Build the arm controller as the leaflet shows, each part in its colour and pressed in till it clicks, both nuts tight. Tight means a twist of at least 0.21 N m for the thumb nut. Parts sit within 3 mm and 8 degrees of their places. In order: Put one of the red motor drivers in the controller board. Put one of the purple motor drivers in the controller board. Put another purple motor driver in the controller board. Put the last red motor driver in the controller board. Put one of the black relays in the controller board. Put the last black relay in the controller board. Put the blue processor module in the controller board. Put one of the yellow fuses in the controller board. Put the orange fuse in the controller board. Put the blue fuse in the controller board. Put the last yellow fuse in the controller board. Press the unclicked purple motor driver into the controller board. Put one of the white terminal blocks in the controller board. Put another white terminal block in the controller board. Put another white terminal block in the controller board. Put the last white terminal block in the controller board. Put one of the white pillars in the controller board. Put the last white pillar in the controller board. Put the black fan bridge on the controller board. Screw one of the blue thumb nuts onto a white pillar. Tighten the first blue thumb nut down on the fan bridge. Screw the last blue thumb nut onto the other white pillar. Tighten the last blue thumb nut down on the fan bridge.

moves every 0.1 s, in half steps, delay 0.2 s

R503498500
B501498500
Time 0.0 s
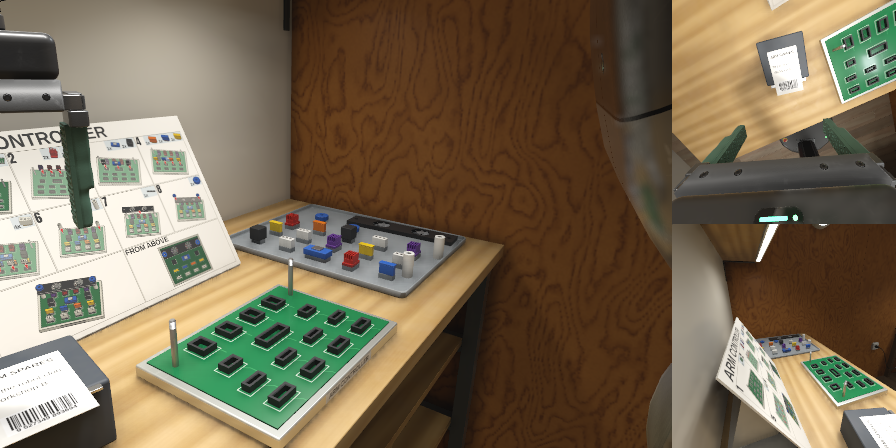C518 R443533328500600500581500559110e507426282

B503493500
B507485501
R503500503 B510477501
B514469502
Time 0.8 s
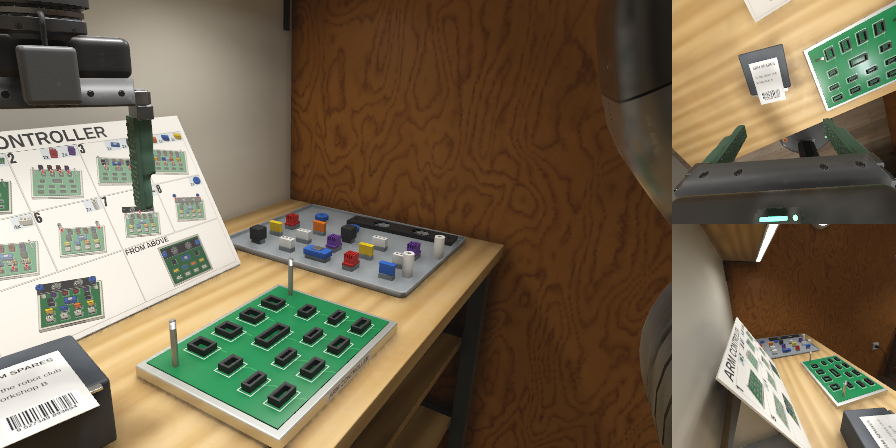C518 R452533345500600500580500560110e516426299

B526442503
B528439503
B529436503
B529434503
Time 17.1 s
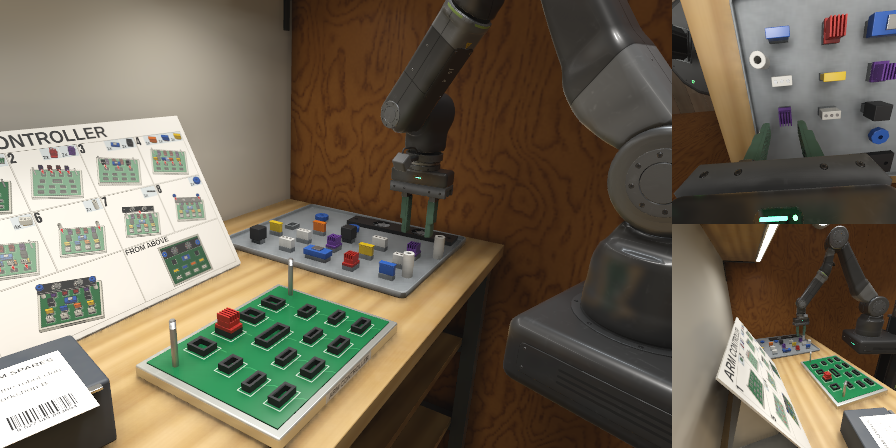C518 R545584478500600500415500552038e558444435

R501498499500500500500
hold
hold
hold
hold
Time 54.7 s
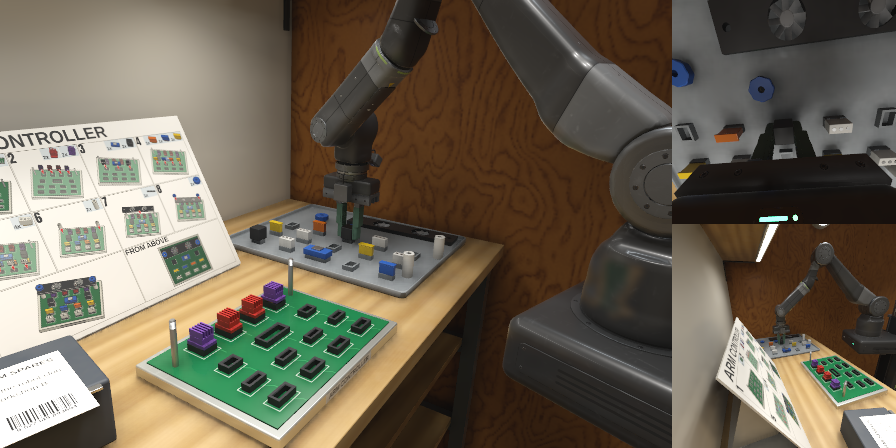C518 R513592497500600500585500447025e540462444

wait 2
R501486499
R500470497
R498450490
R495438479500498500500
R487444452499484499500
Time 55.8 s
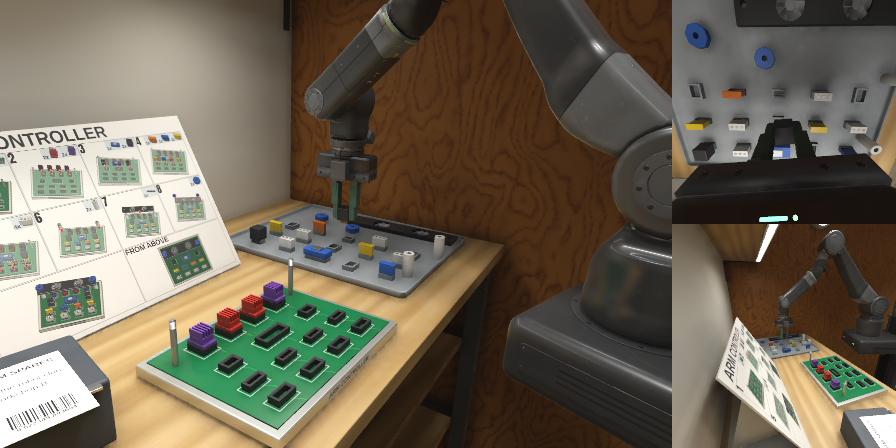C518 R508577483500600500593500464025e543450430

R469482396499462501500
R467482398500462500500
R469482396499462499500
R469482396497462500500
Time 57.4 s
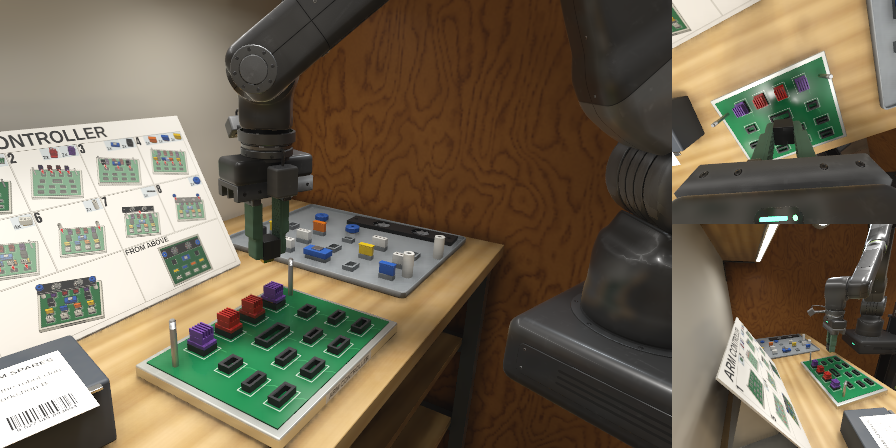C518 R479562394500600501571500570025e542437380

R478522427500466500500
R484558447499478501500
R491584466
R495584485
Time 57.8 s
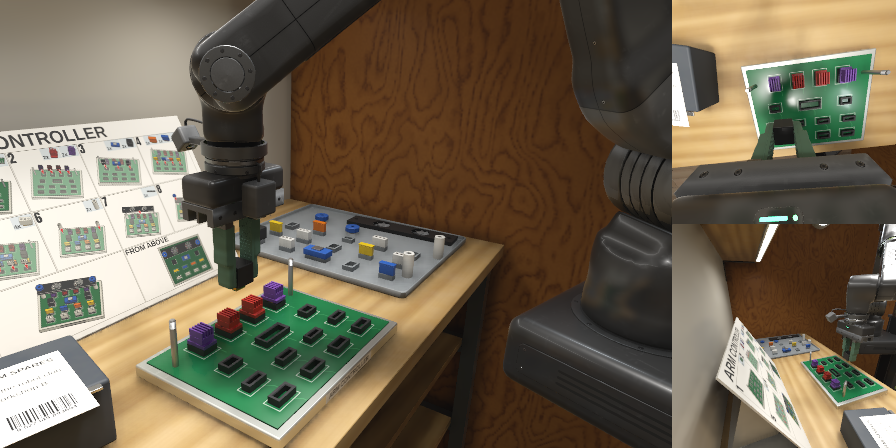C518 R474570377500600500553500585025e537441372

R501564496
R504534501
hold
hold
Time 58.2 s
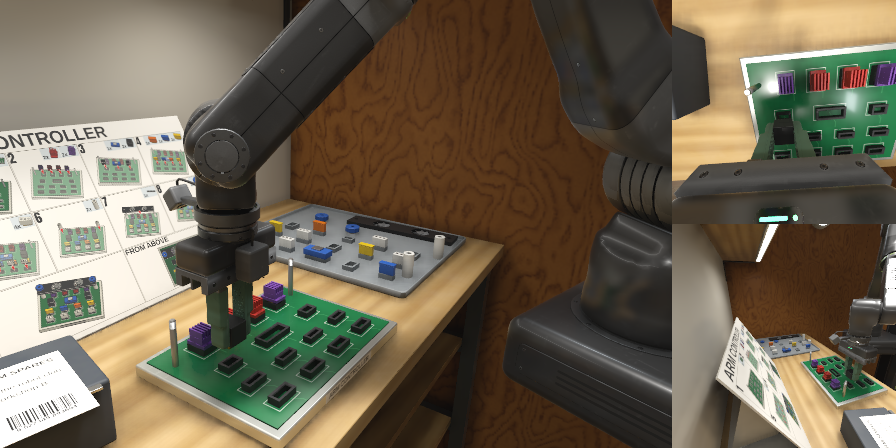C518 R474582376500600500553500585025e528448370

R500498500
R500502500
R500512500
R497522500
R497524500
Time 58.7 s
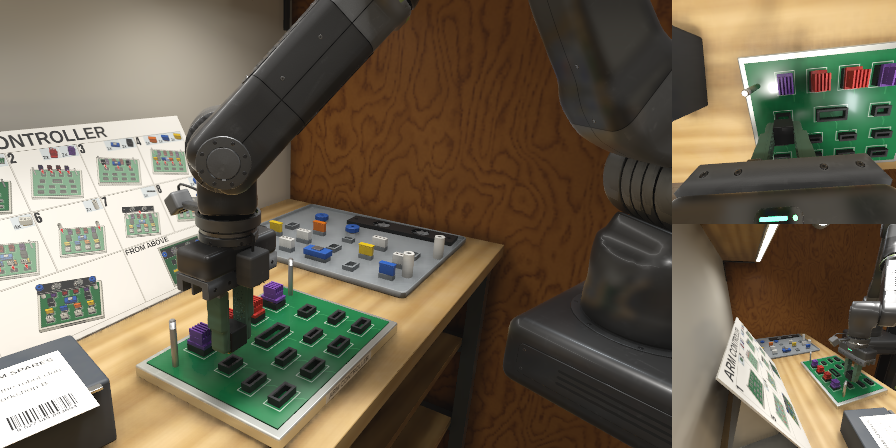C518 R474582376500600500553500585025e527449369

R501522501
R503518500
R503522500
R503520500
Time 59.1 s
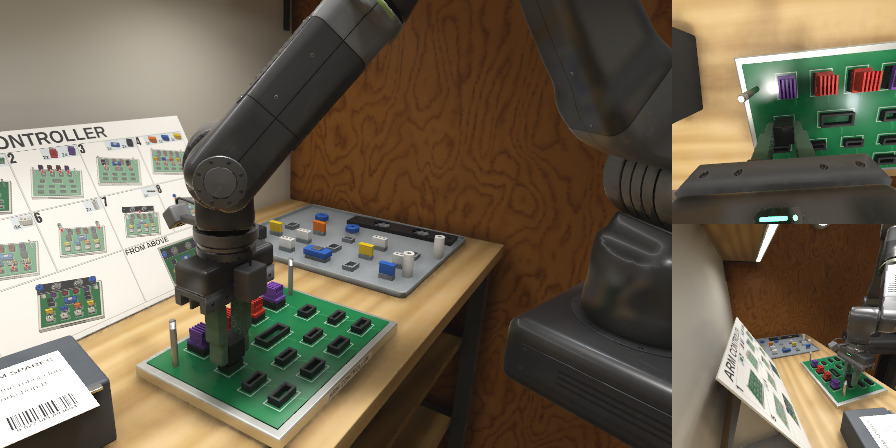C518 R473586376500600500553500585025e525451369

hold
R503508500
R503504500
R503500500
R503496500
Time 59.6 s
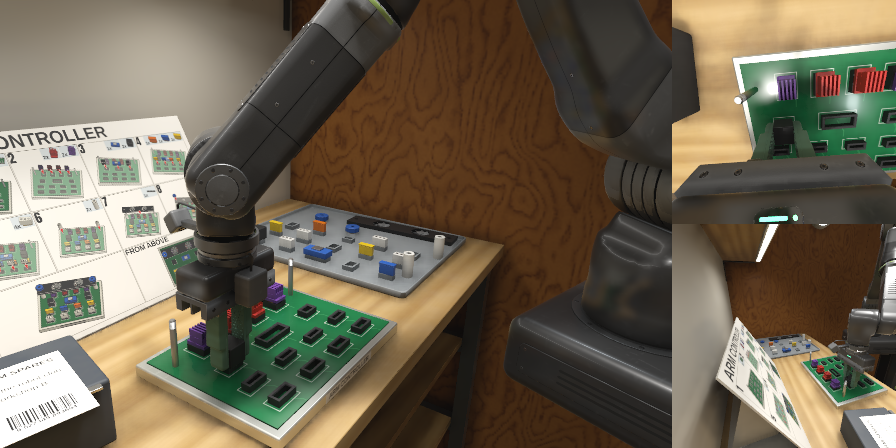C518 R473588376500600500553500585025e524452369

hold
hold
R503496500500500500513
hold
hold
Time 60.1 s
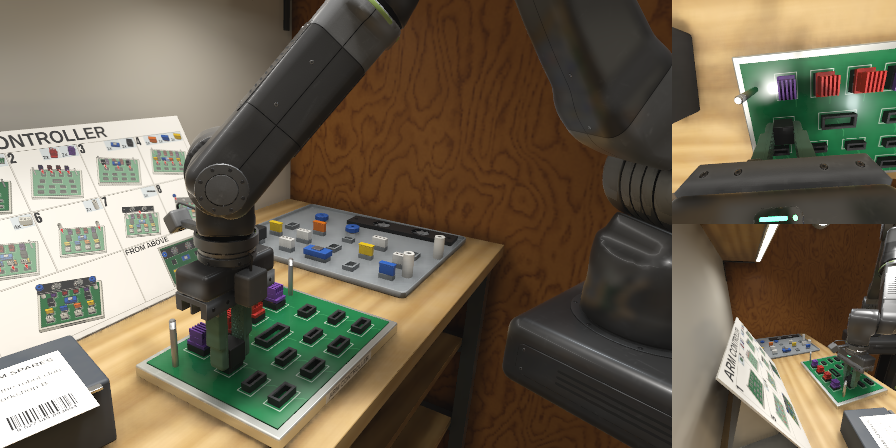C518 R473588376500600500553500585025e524452369

hold
hold
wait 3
R501500501
hold
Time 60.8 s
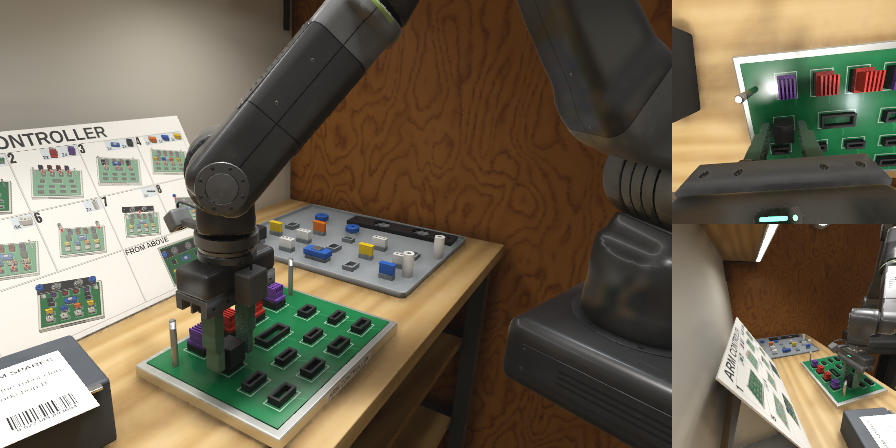C518 R473587376500600500553500585038e524451369

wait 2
R503478503
R504454504
R512432514500498500500
R519424524500494500504
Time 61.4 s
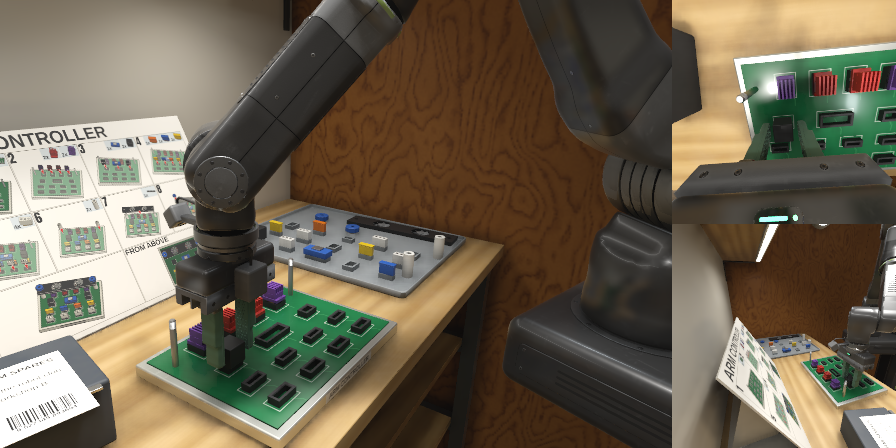C518 R473583377500600500553500585038e527449370

R526438533500482500500
R534464540500470500500
R538484550500464500500
R543492557500464500500
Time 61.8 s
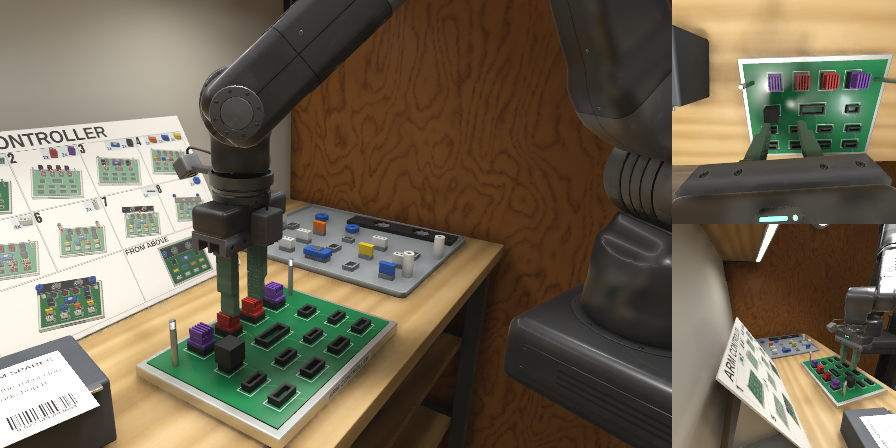C518 R479570384500600500539500592042e537440374

R546496560500464500500
R547500561501462499500
R543500562501462499500
R539500564500464500500
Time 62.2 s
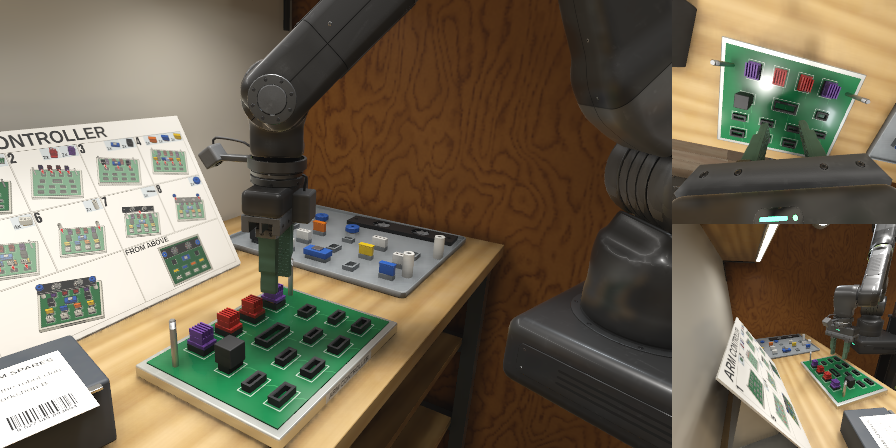C518 R488570397500600500512500599042e541437381

R533498564500464500500
R526498566501464501500
R518498572501464501500
R511500579501464499500
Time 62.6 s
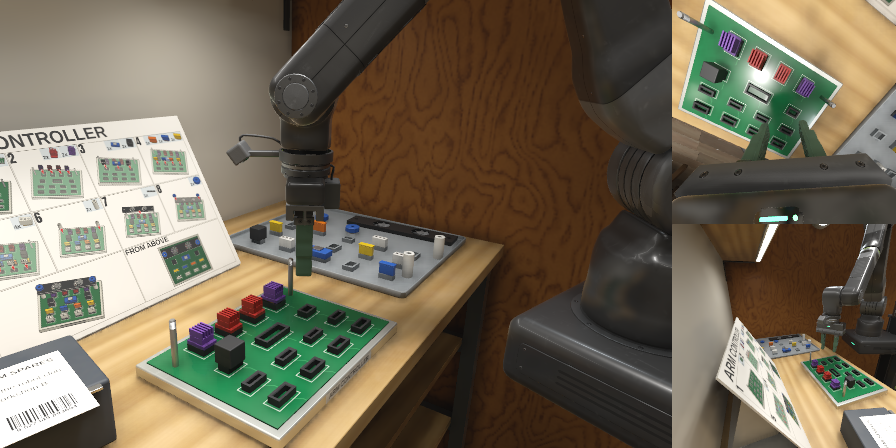C518 R494570409500600499489501599042e544436388

R498500592501466499500
R486500602500468500500
R473498604501470501500
R465498601501470501500
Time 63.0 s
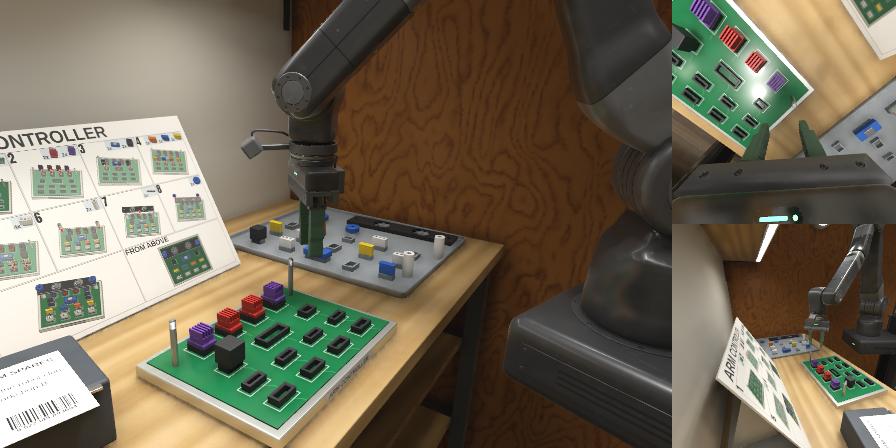C518 R493570431500600499462501592042e542438399

R459500599503470500500
R456500599501472499500
R456498599500472500500
R456498599501472501500
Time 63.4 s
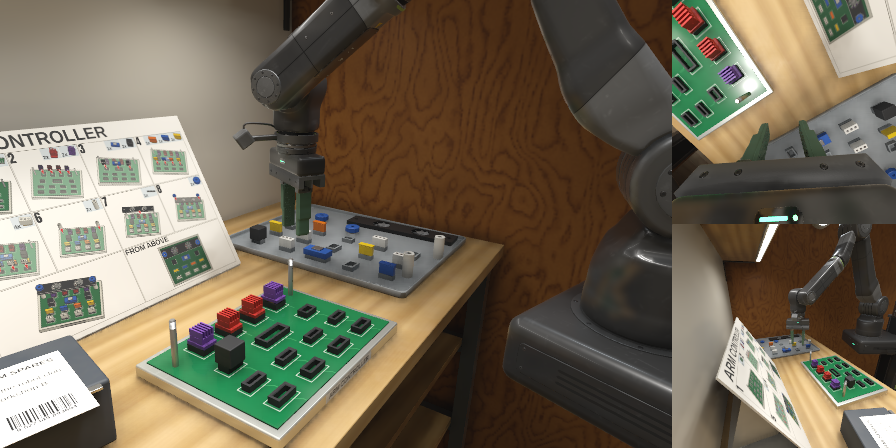C518 R485570450501600500445501583042e536445410

R458498597501470501500
R458498597501470501500
R456500599501472501500
R458504597501472501500
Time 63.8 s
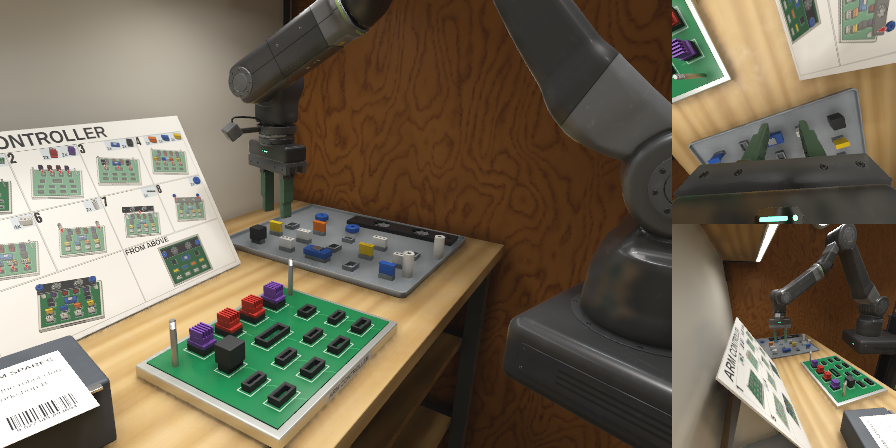C518 R475570471500600499428501569042e530455422

R463524586500474500500
R469546570500480500500
R483558542501488501500
R493552516
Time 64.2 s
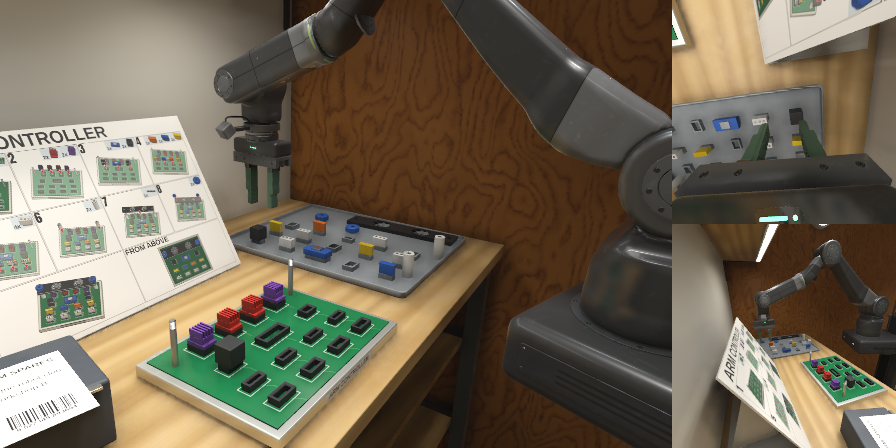C518 R466575490501600499416501555042e523470433

R501530501
hold
R501498499
hold
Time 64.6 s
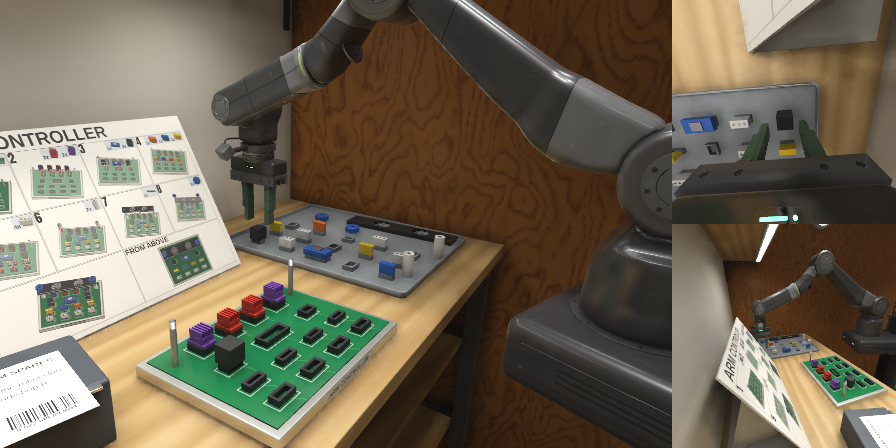C518 R466583492500600500415500553042e521475435

R501502499
R501518499
R500534500
R499540499
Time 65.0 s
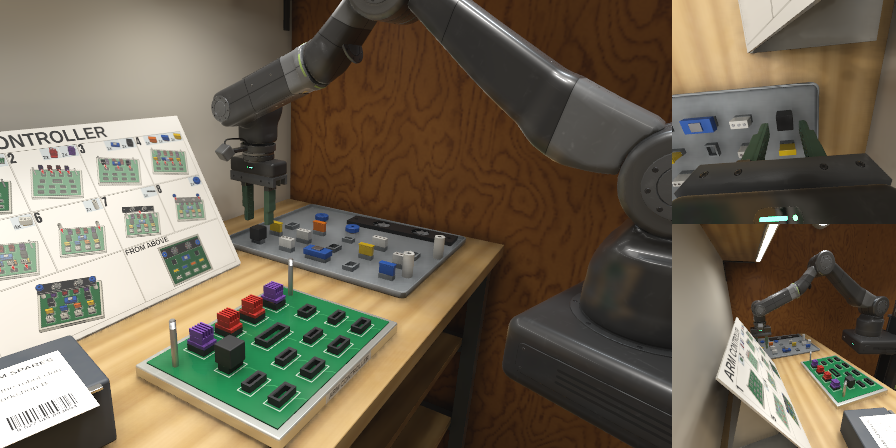C518 R465584492500600500415500553042e520476435

R499534499
R501520499
R501506499
hold
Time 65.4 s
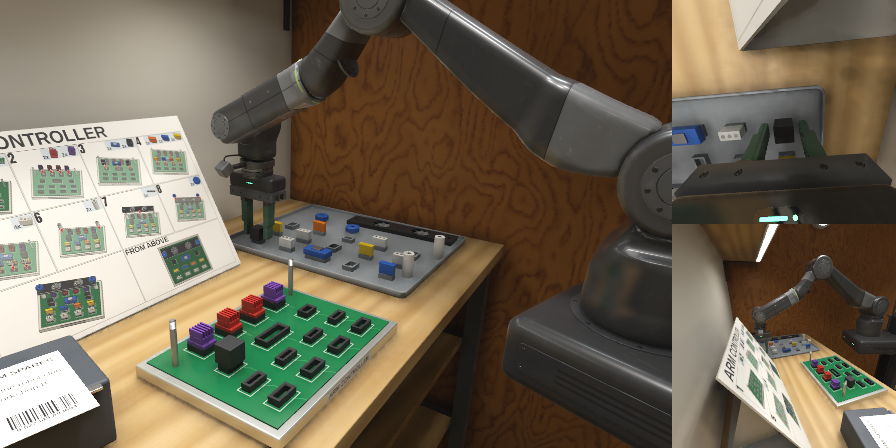C518 R465592492500600500415500553042e518481436

R501498499500500500460
R503498500500500500460
R503498500500500500460
hold
R501498499500500500464
hold
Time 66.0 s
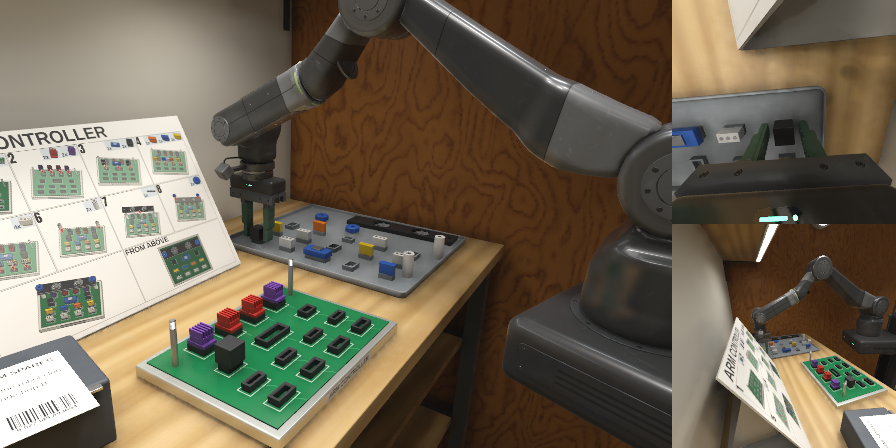C518 R465592492500600500415500553027e518481436

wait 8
R501496499
hold
hold
hold
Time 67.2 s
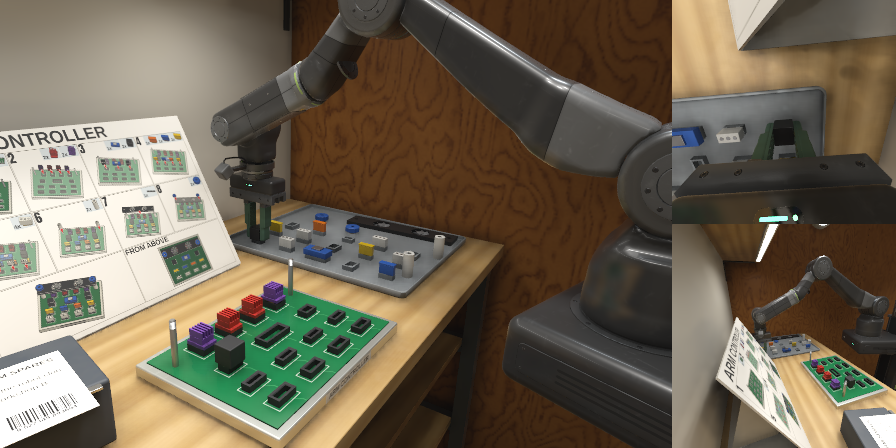C518 R465591492500600500415500553025e518481436

R503486500
R501470499
R504450493
R508442483500502500500
R515448470500516500500
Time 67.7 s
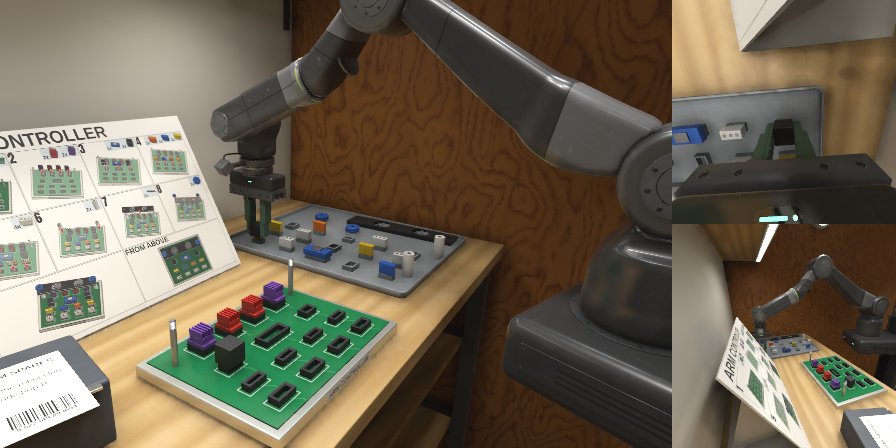C518 R465587491500600500415500553025e520477435

R519462457500528500500
R522474444500536500500
R525480436500538500500
R526486431500538500500
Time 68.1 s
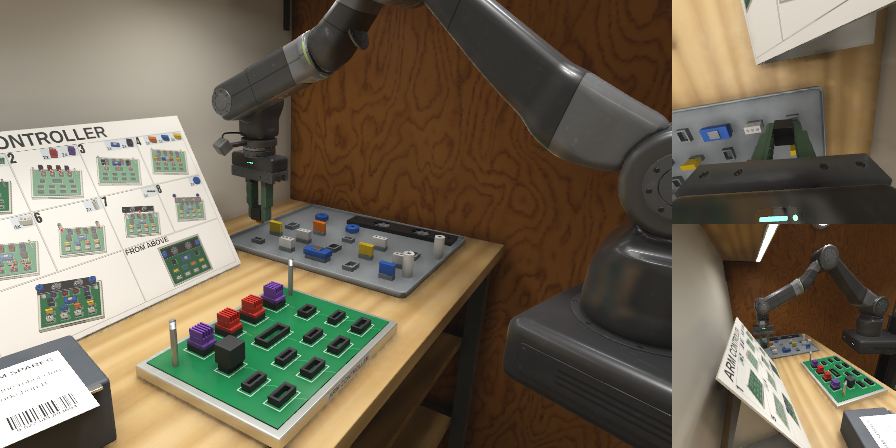C518 R468578484500600500424500564025e524467429

R526486431500536500500
R526486431497536500500
R528486433497538500500
R526486434500538500500
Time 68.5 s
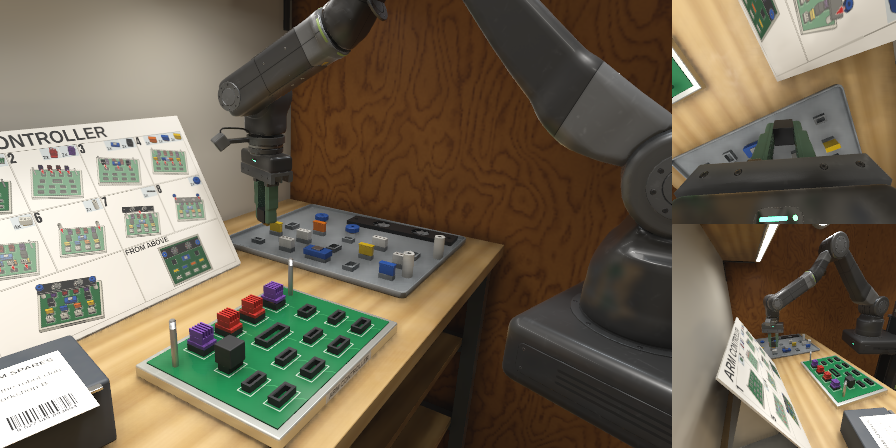C518 R473575470500600501444499583025e528457421

R526486434500536500500
R526486431500536500500
R526486431499538499500
R526486431499538499500
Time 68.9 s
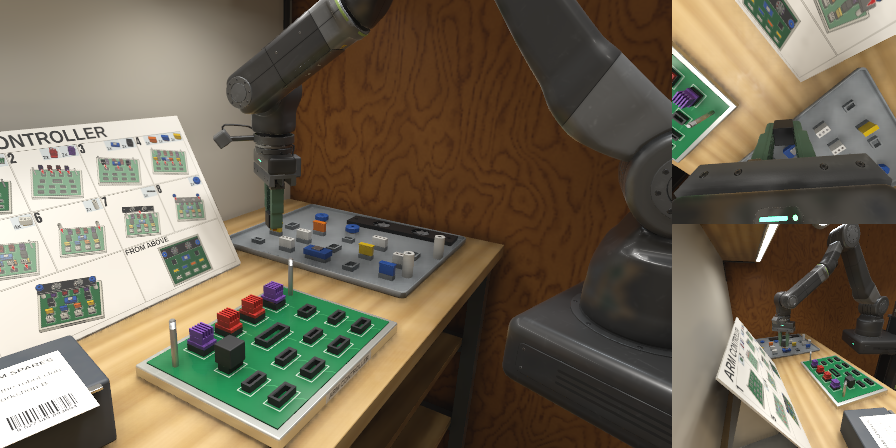C518 R478572456500600500469500595025e532449412

R528486433500536500500
R528486433500536500500
R528486433499538501500
R525486433499538501500
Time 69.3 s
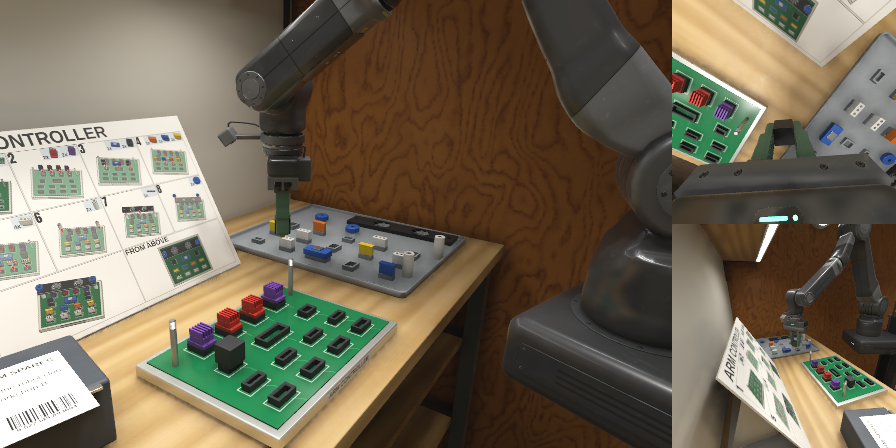C518 R483570441500600501496499600025e537443404

R525486433500538500500
R526488434499536499500
R526490437499536501500
R524498443499538501500
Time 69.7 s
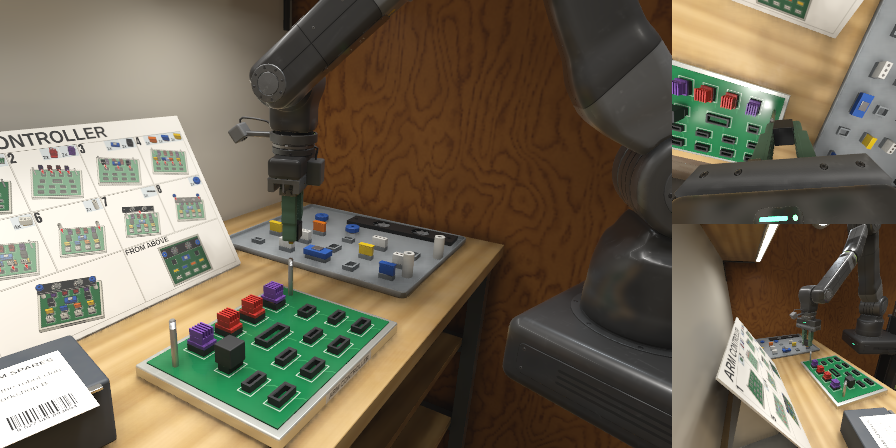C518 R489567425500600500528500596025e542438396

R521510448499536499500
R519536454499526499500
R517560458500516500500
R511566474
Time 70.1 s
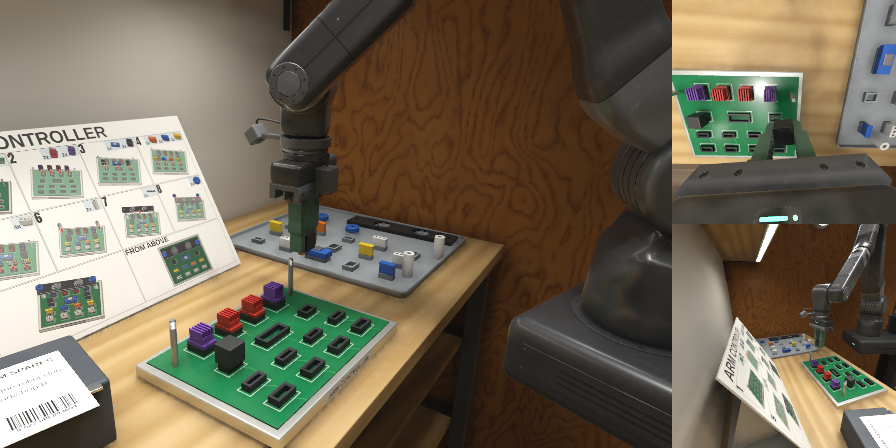C518 R493568415500600500549500587025e543437390

R505556491
R503532500
hold
hold
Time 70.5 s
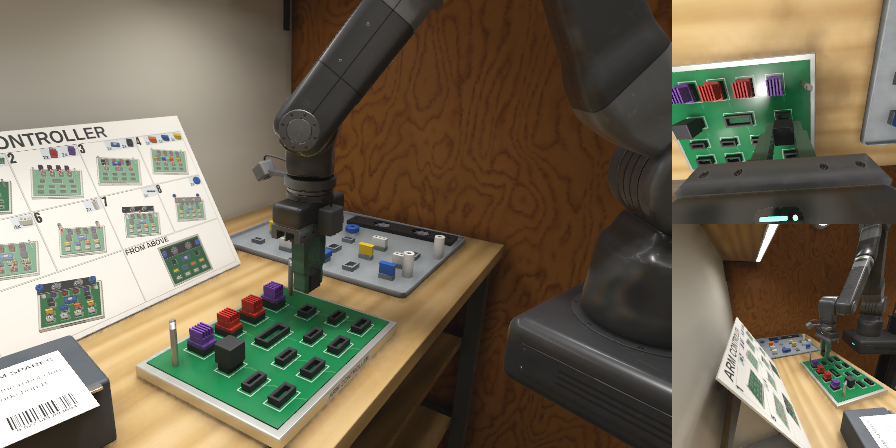C518 R495581410500600500553500585025e534442390

hold
R501512499
R500524497
R501526499
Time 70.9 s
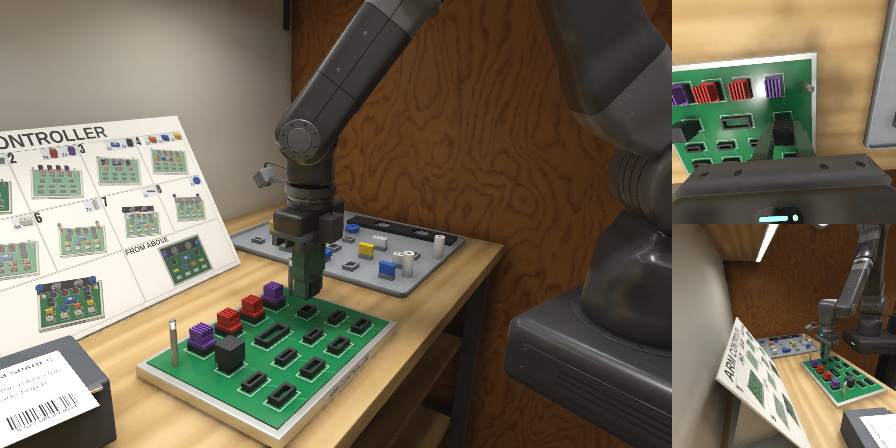C518 R494582410500600500553500585025e534443390

R503520500
R503518500
R503520500
R503518500
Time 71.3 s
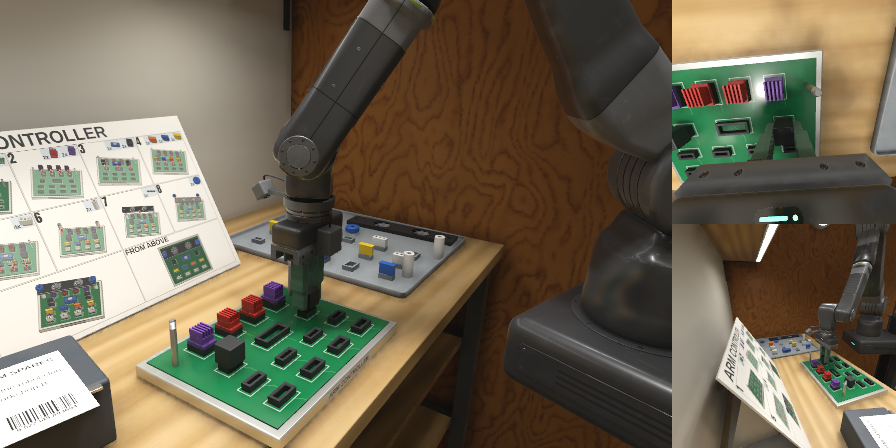C518 R494586410500600500553500585025e530445390

hold
R503506500
R503502500500502500500
R503498500
R503494500
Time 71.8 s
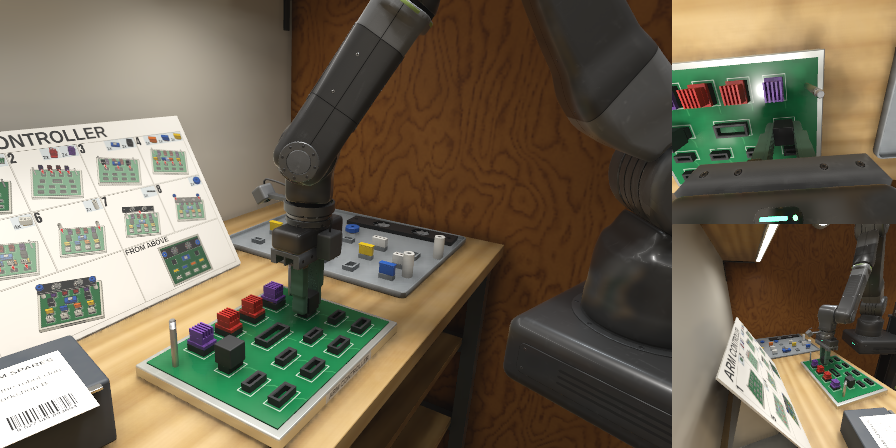C518 R494588410500600500553500585025e530446390

hold
hold
R503494500500500500513
hold
hold
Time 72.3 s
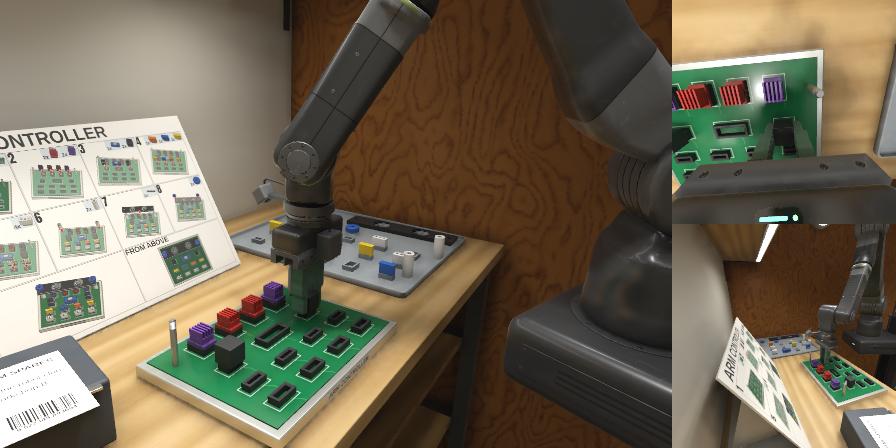C518 R494588410500600500553500585025e530446390

hold
hold
hold
hold
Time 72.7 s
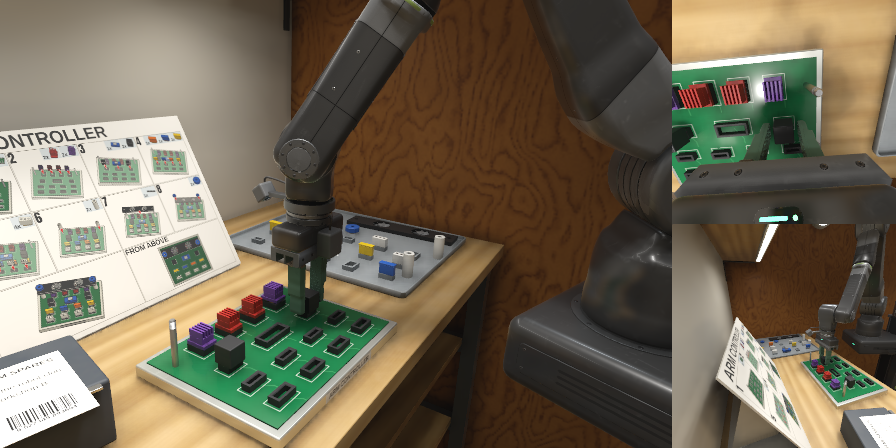C518 R494587410500600500553500585038e530445390

hold
R503480500
R504460504
R512446525
R523448549500500500504
R530468573
